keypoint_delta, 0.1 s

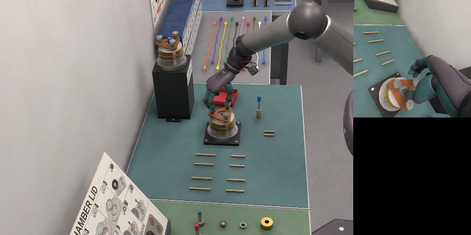R 67 1034 1437, -1 100 0, -94 -1 -35, 37, tips 15 21 124, 23 72 125, 6 72 125, -10 40 66, -21 39 60. Base. Camera 1180, -5 60 80, 100 8 0

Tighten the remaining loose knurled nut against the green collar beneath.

R505501496493499507510499492t500500500i500500500m500501500r500500500l500500500 B500500500
